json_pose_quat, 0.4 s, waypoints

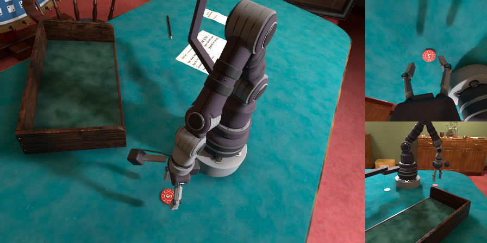R 156 124 53, 0 0 -100, 0 -100 0, 55. Camera 291 346 568, -30 -60 -74, -95 23 20
{"arm": {"position": [0.156, 0.124, 0.053], "rotation": [0.002, 1.000, 0.000, 0.000], "gripper": 0.055}}

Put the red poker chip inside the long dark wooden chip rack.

{"arm": {"position": [0.151, 0.117, 0.014], "rotation": [0.000, 1.000, 0.000, 0.000]}}
